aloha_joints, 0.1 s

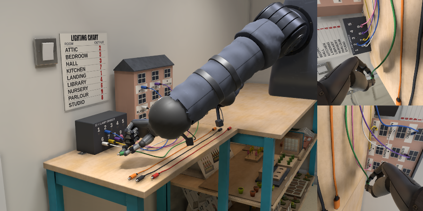R joints 76 35 -122 113 0 -93 58, 528 -224 843, 41 -74 -54, 88 47 4, 1, tips 15 35 124, 16 58 126, 6 44 66, -10 42 59, -21 40 53. L joints 38 49 -78 117 -17 -91 32, 495 295 837, 29 79 -53, -94 34 0, 1, tips 15 -36 124, 16 -58 126, 7 -44 66, -10 -42 58, -22 -40 53. Torso joints 700. Base. Camera -183 1057 1199, 57 -79 -21, -81 -58 -1
[0.660, 0.851, -1.361, 2.040, -0.297, -1.597, 0.565, 0.01, 0.015, -0.036, 0.124, 0.016, -0.058, 0.126, 0.007, -0.044, 0.066, -0.010, -0.042, 0.058, -0.022, -0.040, 0.053, 1.327, 0.606, -2.131, 1.968, 0.008, -1.628, 1.014, 0.01, 0.015, 0.035, 0.124, 0.016, 0.058, 0.126, 0.006, 0.044, 0.066, -0.010, 0.042, 0.059, -0.021, 0.040, 0.053, 0.700, 0.000, 0.000, 0.000]

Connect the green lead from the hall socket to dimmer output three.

[0.679, 0.892, -1.381, 2.057, -0.310, -1.446, 0.531, 0.00, 0.015, -0.042, 0.122, 0.016, -0.052, 0.124, 0.007, -0.044, 0.067, -0.011, -0.042, 0.058, -0.021, -0.041, 0.052, 1.360, 0.680, -2.172, 1.988, -0.113, -1.455, 0.985, 0.00, 0.016, 0.041, 0.122, 0.017, 0.052, 0.124, 0.006, 0.044, 0.066, -0.010, 0.042, 0.058, -0.021, 0.040, 0.054, 0.700, 0.000, 0.000, 0.000]
